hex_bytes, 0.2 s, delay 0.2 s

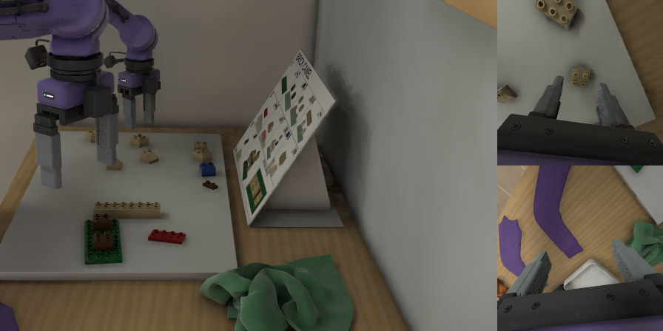R -207 381 942, 0 100 0, 53 0 85, 94. L -237 582 1751, 0 100 0, 63 0 78, 50. Base. Camera 662, 2 37 93, 100 -5 0

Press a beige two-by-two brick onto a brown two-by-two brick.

8008008008008008000008067F68C0800800800767800800800
